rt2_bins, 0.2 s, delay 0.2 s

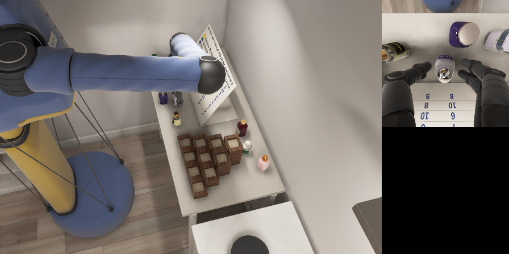R 606 38 52, 0 0 -100, 6 100 0, 63, tips 0 -44 177, 15 42 178, -15 42 178. Base. Camera 383 -1058 1456, 14 54 -83, 97 -25 1

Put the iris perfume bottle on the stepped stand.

0 128 128 128 128 128 128 177 128 132 128 128 125 128 128 125 128 128 128 128
